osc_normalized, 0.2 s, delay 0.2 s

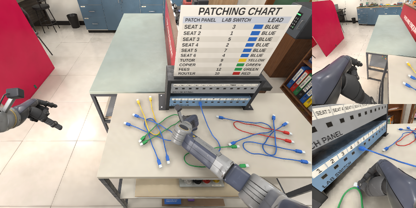R 616 -155 839, 68 23 -70, 32 -95 0, 0, tips 22 47 123, 16 58 126, 6 44 74, -10 40 66, -21 39 60. L 456 369 1060, 28 -45 -85, -85 -53 0, 72, tips 15 12 123, 15 -106 124, 6 -44 74, -10 -40 66, -21 -39 60. Base. Head 0 47. Camera 111 1 1494, 68 0 -73, 0 -100 0

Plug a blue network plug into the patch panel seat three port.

[-0.004, -0.006, 0.034, 0.000, 0.000, 0.000, 1.00, -0.001, 0.007, -0.001, 0.000, 0.000, 0.000, 0.000, 0.000, -0.014, 0.000, 0.000, -0.011, 0.000, 0.006, -0.011, -0.003, 0.000, 0.001, 0.000, 0.000, 0.000, -0.50, 0.000, 0.000, 0.000, 0.000, 0.000, 0.000, 0.000, 0.000, 0.000, 0.000, 0.000, 0.000, 0.000, 0.000, 0.000, 0.000, 0.000, 0.000, 0.000, 0.000]
